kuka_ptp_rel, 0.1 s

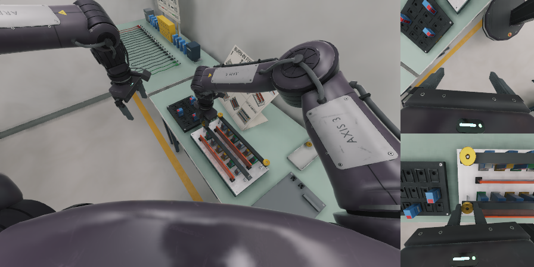R joints 99 -7 -133 60 -54 28 -150, 563 14 112, 0 0 -100, -73 -69 0, 27. L joints 128 45 -132 97 -73 24 37, 508 284 273, 0 -1 -100, -99 16 0, 110. Torso joints 842. Base. Camera 128 7 689, 54 4 -84, 7 -100 0

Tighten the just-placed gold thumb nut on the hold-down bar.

R: PTP_REL {A1 -0.76, A2 0.34, A3 1.50, A4 -0.63, A5 -1.60, A6 -1.03, A7 5.16}
R: GRIP(25.0)
